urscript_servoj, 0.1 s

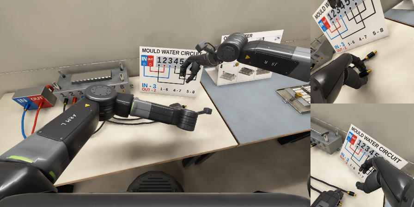R joints 98 50 -101 99 -92 46 -137, 524 -147 204, -13 32 -94, 96 27 -5, 34, tips 14 23 125, 24 71 125, 6 72 125, -10 40 66, -21 39 60. L joints 71 -5 -105 89 -149 91 -60, 419 -120 16, 10 -8 -99, -96 -27 -7, 23, tips 14 -28 124, 24 -67 125, 6 -67 125, -10 -40 66, -22 -39 60. Torso joints 365. Base. Head 0 52. Camera 69 -2 589, 61 0 -79, 0 -100 0
servoj([1.7176, 0.8687, -1.7599, 1.7254, -1.6028, 0.8041, -2.3946]) # right
rq_move(166) # right
set_thumb([0.014, 0.023, 0.125]) # right
set_index([0.024, 0.071, 0.125]) # right
set_middle([0.006, 0.072, 0.125]) # right
set_ring([-0.010, 0.040, 0.066]) # right
set_little([-0.021, 0.039, 0.060]) # right
servoj([1.2368, -0.0797, -1.8252, 1.5482, -2.6065, 1.5863, -1.0540]) # left
rq_move(193) # left
set_thumb([0.014, -0.028, 0.124]) # left
set_index([0.024, -0.067, 0.125]) # left
set_middle([0.006, -0.067, 0.125]) # left
set_ring([-0.010, -0.040, 0.066]) # left
set_little([-0.022, -0.039, 0.060]) # left
set_torso([0.365])
set_base([0.000, 0.000, 0.0000])
set_head([-0.0007, 0.9090])

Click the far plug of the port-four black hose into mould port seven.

servoj([1.7177, 0.8687, -1.7593, 1.7237, -1.6008, 0.8046, -2.3965]) # right
set_thumb([0.015, 0.023, 0.125]) # right
set_index([0.024, 0.072, 0.126]) # right
set_middle([0.006, 0.071, 0.126]) # right
servoj([1.2257, -0.0772, -1.8181, 1.5458, -2.6180, 1.5887, -1.0620]) # left
rq_move(189) # left
set_thumb([0.015, -0.027, 0.124]) # left
set_index([0.024, -0.067, 0.126]) # left
set_little([-0.021, -0.039, 0.060]) # left
set_base([0.000, 0.000, -0.0002])
